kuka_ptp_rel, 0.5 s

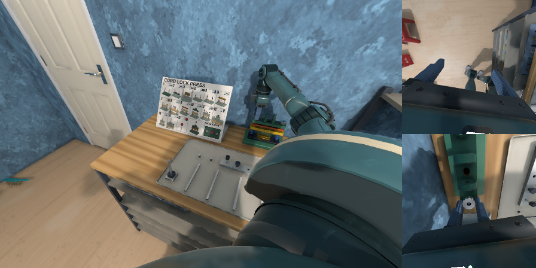R joints 43 70 -14 51 59 -103 113, 379 -690 973, 0 0 -100, -56 83 0, 27. L joints 98 75 -79 129 94 -99 63, 365 301 1076, 17 3 -99, 17 -99 0, 110. Torso joints 415. Base. Head -42 38. Camera 94 -58 1356, 58 -53 -62, -67 -74 0

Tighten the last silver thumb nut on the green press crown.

R: PTP_REL {A1 -0.89, A2 -1.66, A3 4.36, A4 -0.05, A5 -3.83, A6 -1.41, A7 32.30}
R: GRIP(0.5)
